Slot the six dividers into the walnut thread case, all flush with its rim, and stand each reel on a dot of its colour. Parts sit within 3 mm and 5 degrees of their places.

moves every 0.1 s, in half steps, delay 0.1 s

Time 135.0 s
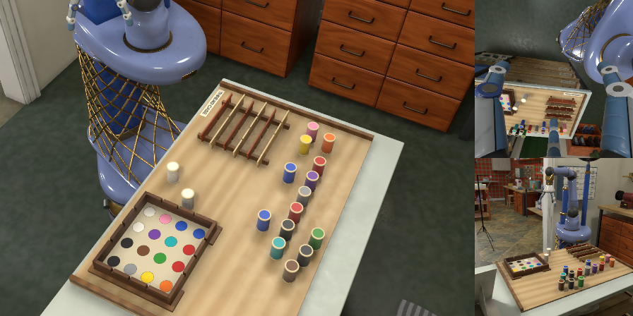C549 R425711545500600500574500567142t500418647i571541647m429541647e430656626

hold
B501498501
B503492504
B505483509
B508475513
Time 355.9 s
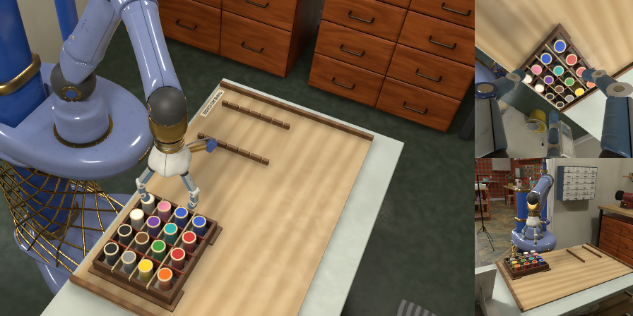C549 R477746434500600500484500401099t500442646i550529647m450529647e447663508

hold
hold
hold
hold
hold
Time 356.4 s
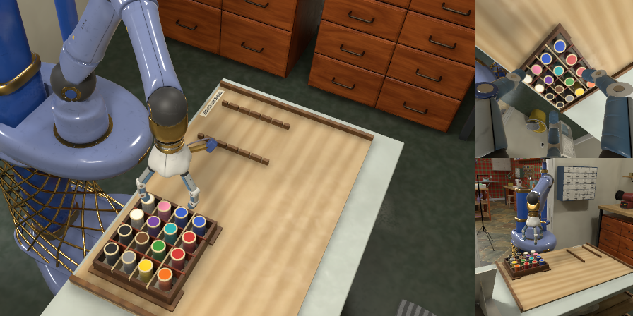C549 R477746434500600500484500401099t500442646i550529647m450529647e447663508

done
